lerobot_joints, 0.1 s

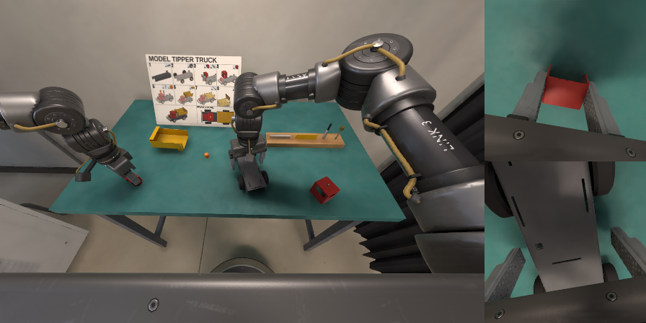R joints 101 1 -110 90 -71 11 164, 504 -19 38, 0 -1 -100, -27 96 -1, 101. L joints 113 57 -127 117 -69 3 117, 439 403 33, 0 -1 -100, 50 86 -1, 42. Torso joints 703. Base. Head 0 52. Camera 126 0 532, 62 0 -79, 0 -100 0
{"right_j1.pos": 101.4, "right_j2.pos": 0.5, "right_j3.pos": -109.5, "right_j4.pos": 90.5, "right_j5.pos": -71.1, "right_j6.pos": 11.2, "right_j7.pos": 164.2, "right_grip.pos": 92, "left_j1.pos": 113.2, "left_j2.pos": 57.1, "left_j3.pos": -127.1, "left_j4.pos": 117.3, "left_j5.pos": -68.7, "left_j6.pos": 3.4, "left_j7.pos": 116.5, "left_grip.pos": 39, "t1.pos": 702.9, "forward.pos": 0.0, "left.pos": 0.0, "turn_left.pos": 0.0, "pan.pos": 0.1, "tilt.pos": 51.9}

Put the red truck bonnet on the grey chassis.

{"right_j1.pos": 104.9, "right_j2.pos": 0.9, "right_j3.pos": -107.9, "right_j4.pos": 91.4, "right_j5.pos": -72.7, "right_j6.pos": 14.6, "right_j7.pos": 164.1, "right_grip.pos": 92, "left_j1.pos": 113.2, "left_j2.pos": 57.1, "left_j3.pos": -127.1, "left_j4.pos": 117.4, "left_j5.pos": -68.7, "left_j6.pos": 3.4, "left_j7.pos": 116.5, "left_grip.pos": 30, "t1.pos": 703.0, "forward.pos": 0.0, "left.pos": 0.0, "turn_left.pos": 0.0, "pan.pos": 0.2, "tilt.pos": 51.9}
